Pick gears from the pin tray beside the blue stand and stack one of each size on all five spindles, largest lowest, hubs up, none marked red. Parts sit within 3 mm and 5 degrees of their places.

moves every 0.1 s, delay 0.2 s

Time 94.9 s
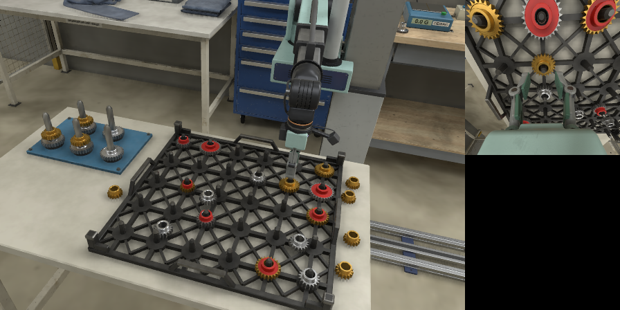C537 R548659461504600495469496405046e555602482

R500512499500500500503
R500521499500500500503
R500527499500500500496
R499526499
R499520499
R499512500500500500505
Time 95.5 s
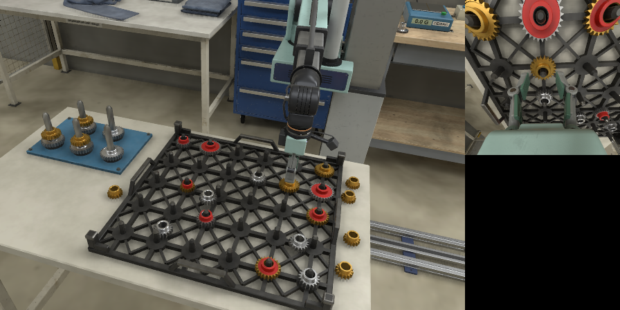C537 R548665460504600495469496405049e555608482

hold
hold
R500500500500500500490
R500500500500500500472
hold
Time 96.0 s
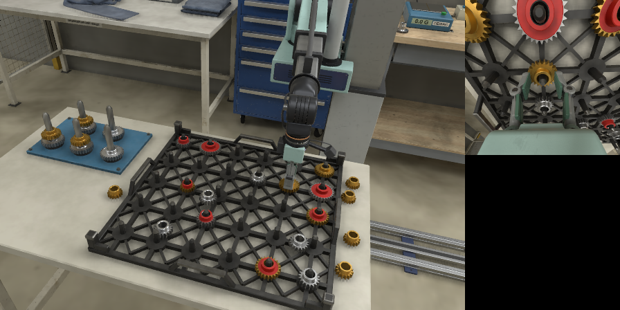C537 R548669460504600495469496405041e554611481

hold
R500499500
R500495500
R500488500
R500477500
R500468500
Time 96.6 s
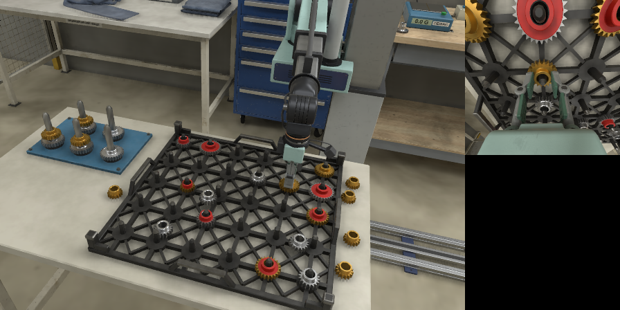C537 R548667460504600495469496405032e554610481

R500468500
R500473500
R500483500
hold
hold
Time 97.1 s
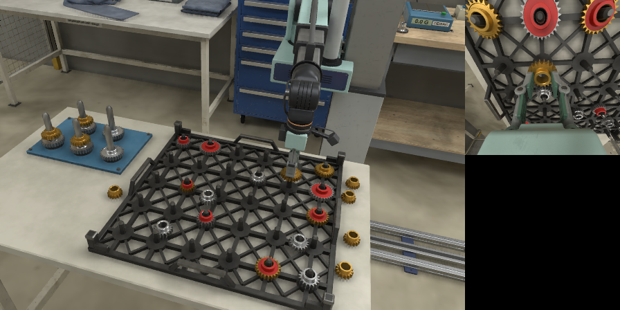C537 R548657460504600495469496405032e554601482

hold
hold
R494498502
R487497506
R473494512
R459491518
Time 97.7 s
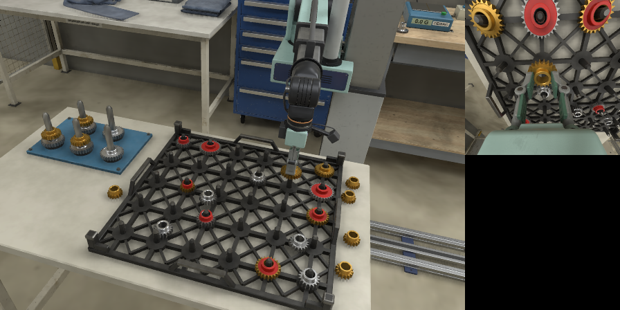C537 R547656460504600495469496405032e553600482

R446488523
R437487526
R432486528
R430486529
R430485530
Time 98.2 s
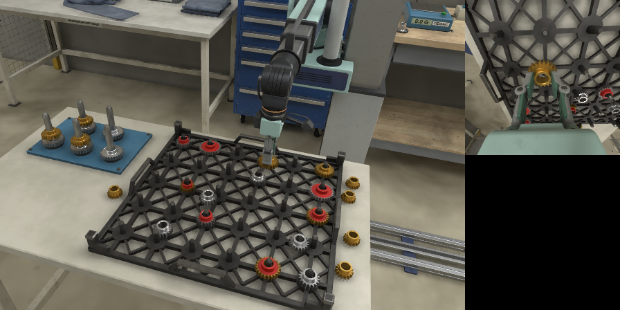C537 R526652469504600495469496405032e536597490

R430486530
R430486530
R429486529
R429486530
R430486530
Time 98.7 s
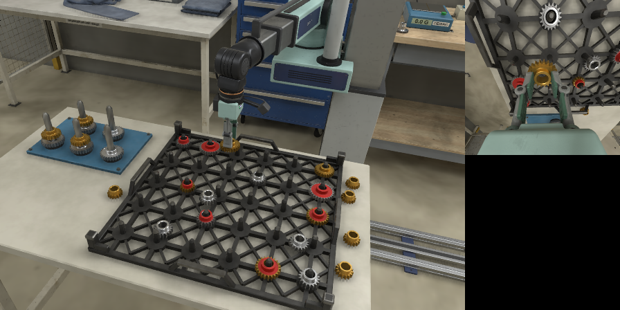C537 R499647480504600495469496405032e513592499

R430487530
R430487530
R430487530
R430486530
R430485530
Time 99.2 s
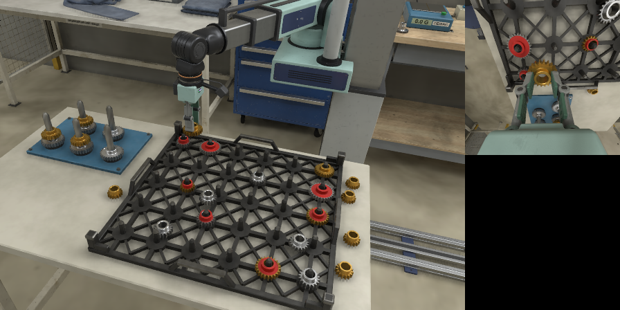C537 R471642492504600495469496405032e488588508

R430485530
R429485530
R429486530
R429486529
R429487529
